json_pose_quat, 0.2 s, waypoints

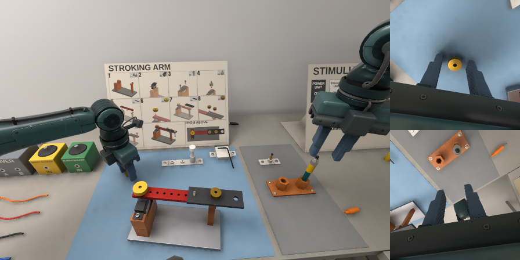R 357 -308 1039, -1 0 -100, -40 -92 0, 33. L 492 160 867, 0 -1 -100, -72 -70 0, 40. Base. Head -6 37. Camera 116 -9 1301, 79 -8 -60, -10 -100 0
{"right": {"position": [0.357, -0.308, 1.039], "rotation": [0.001, -0.979, 0.204, 0.006], "gripper": 0.033}, "left": {"position": [0.492, 0.160, 0.867], "rotation": [0.003, 0.921, -0.390, 0.003], "gripper": 0.040}, "base": [0.000, 0.000, 0.000], "head": [-0.100, 0.650]}

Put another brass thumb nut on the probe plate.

{"right": {"position": [0.357, -0.307, 1.039], "rotation": [0.003, -0.979, 0.203, 0.005]}, "left": {"position": [0.491, 0.160, 0.867], "rotation": [0.003, 0.919, -0.394, 0.006], "gripper": 0.000}, "head": [-0.101, 0.650]}
